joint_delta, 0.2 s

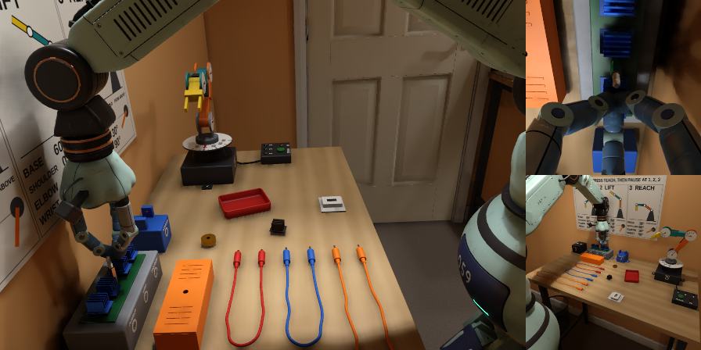R joints -3 43 69 -1 59 33, 605 32 99, 1 -1 -100, 87 -49 1, 0, tips 0 -5 147, 5 4 147, -6 3 146. Torso joints 265. Base. Camera 371 509 433, 3 -90 -43, -100 0 -6

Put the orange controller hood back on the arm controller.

R496468540500487474538t500527481i468480470m531482471 B500500500
